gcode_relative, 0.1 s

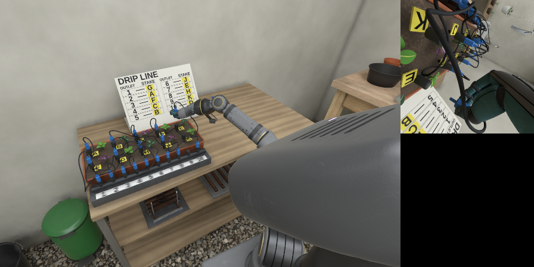R 688 77 1027, 90 22 -37, -24 97 0, 7, tips 13 28 104, 17 48 106, 3 48 106. Base. Camera -78 302 1544, 71 -32 -63, -41 -91 0

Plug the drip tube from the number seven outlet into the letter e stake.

G91 G1 X-0.1 Y0.1 Z-1.2 A0.0 B0.0 C0.0 S0.0
